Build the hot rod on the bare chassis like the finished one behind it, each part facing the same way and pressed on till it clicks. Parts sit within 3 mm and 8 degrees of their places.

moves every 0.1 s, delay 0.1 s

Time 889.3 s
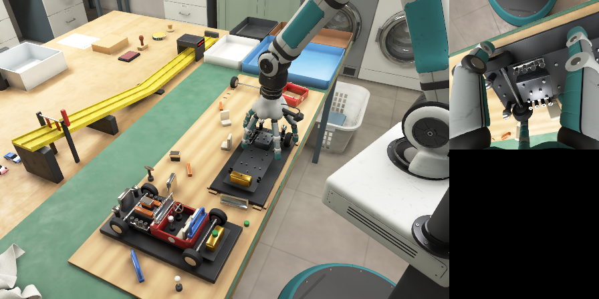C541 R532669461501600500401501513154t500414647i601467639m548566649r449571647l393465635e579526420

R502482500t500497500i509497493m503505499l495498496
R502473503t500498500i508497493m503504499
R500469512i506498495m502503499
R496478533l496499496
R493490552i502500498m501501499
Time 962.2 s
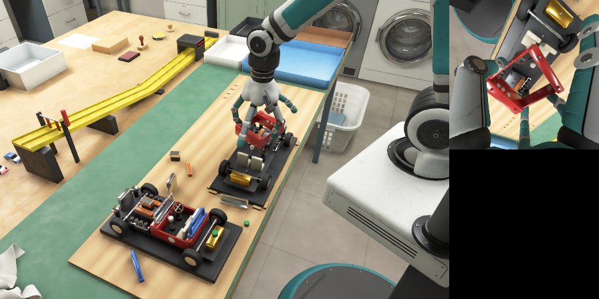C541 R521648445501600500423501563094t500442647i612464630m530543647r470544647l388464629e589520406

R491506479499479500500
R495511487499487501500
R498510494500494501500
R501507498500498500500
hold
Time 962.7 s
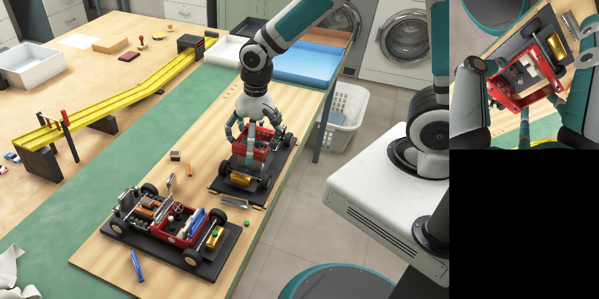C541 R518652438501600500410501544094t500442647i612464630m530543647r470544647l388464629e585521406

R501500500
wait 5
R502499501
hold
hold
hold
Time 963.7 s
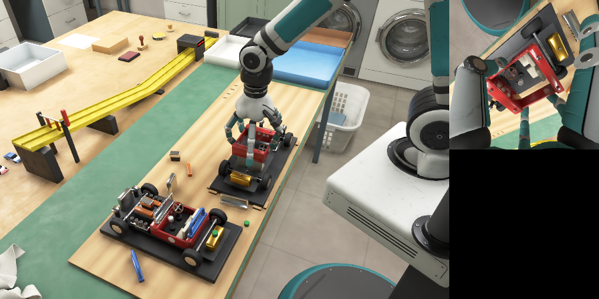C541 R518653438501600500410501544094t500442647i612464630m530543647r470544647l388464629e585521406

R502501501
R502504501
R502510501500501500500
R502515500
R501517500
R501517500
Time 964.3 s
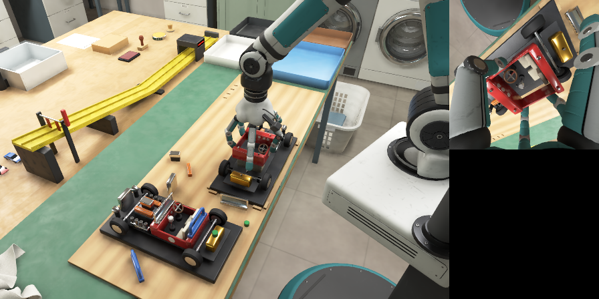C541 R518657439501600500411501545094t500442647i612464630m530543647r470544647l388464629e582522408

R501513500
R502508500
hold
R502500499
hold
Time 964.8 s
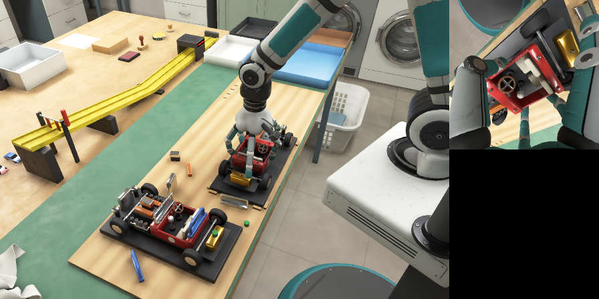C541 R518663439501600500411501545094t500442647i612464630m530543647r470544647l388464629e578524410

R501499500
hold
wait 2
R501501499
R501504499
R501505500
